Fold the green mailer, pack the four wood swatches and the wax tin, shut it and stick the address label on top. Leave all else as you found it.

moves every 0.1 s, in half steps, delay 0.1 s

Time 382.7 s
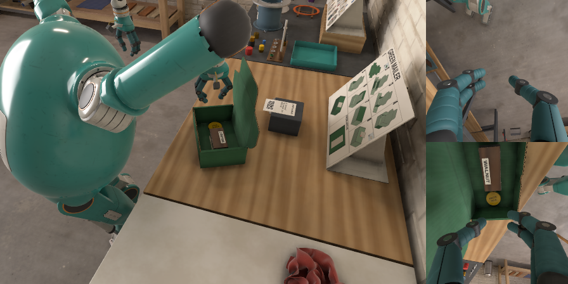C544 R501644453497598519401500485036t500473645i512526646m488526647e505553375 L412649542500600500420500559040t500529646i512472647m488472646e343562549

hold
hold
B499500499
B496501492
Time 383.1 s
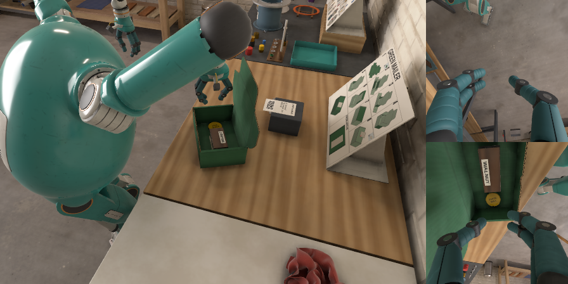C544 R501644453497598519401500485036t500473645i512526646m488526647e505554375 L412649542500600500420500560040t500529646i512472647m488472646e343563549

B488501478
B480502462
B472504449
B467505439
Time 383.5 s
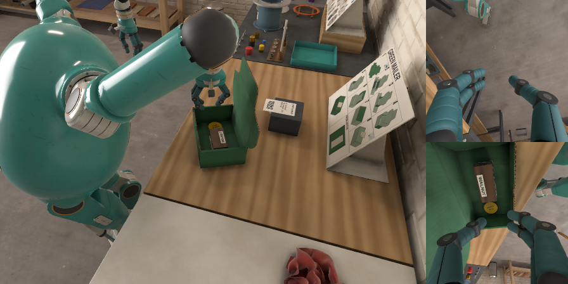C544 R497644442499598519400500493036t500473645i512526646m488526647e497554367 L416649538500600500425500566040t500529646i512472647m488472646e346563550

R496498500500500500500 B463506432
R498500500 B462507429
B463506430
B465505435
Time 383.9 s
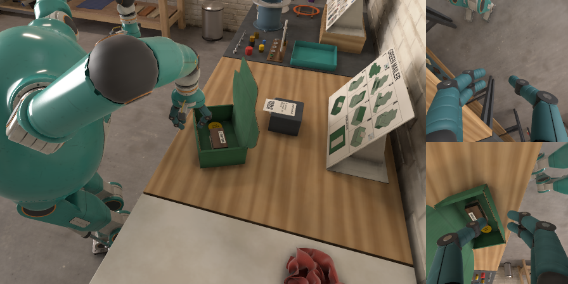C544 R482644416503598519401500514036t500473645i512526646m488526647e469554343 L423648526500600500440500580040t500529646i512472647m488472646e357563552

B470505445
B477504456
B485502470
B493501486
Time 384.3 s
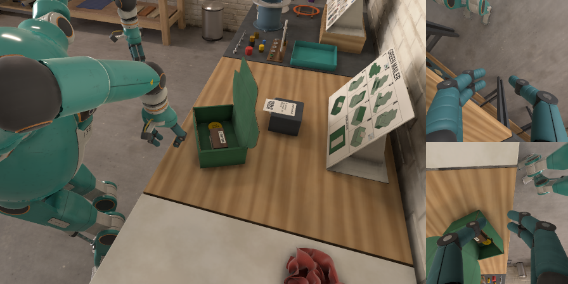C544 R468643399506598518404500529036t500473645i512526646m488526647e441554327 L426648517500600500453500588040t500529646i512472647m488472646e366563552

hold
hold
hold
L498500500
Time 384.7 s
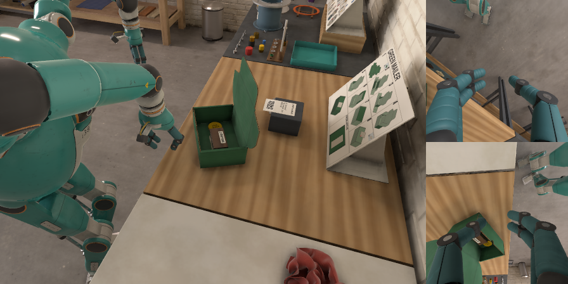C544 R467644398506598518405500530036t500473645i512526646m488526647e437554325 L427649516500600500454500589040t500529646i512472647m488472646e367563552

hold
hold
hold
hold
R504496496500504500500
